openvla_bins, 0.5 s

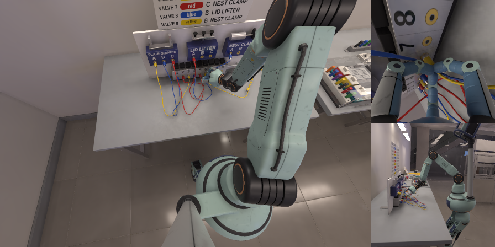R 130 -298 789, -44 -40 81, -16 92 37, 1, tips 0 -6 129, 8 4 132, -8 4 132. Base. Head -9 68. Camera 661, 0 -37 -93

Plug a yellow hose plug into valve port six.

129 133 126 128 128 128 0 128 128 128 128 128 128 128 128 128 128 128 128 128 128
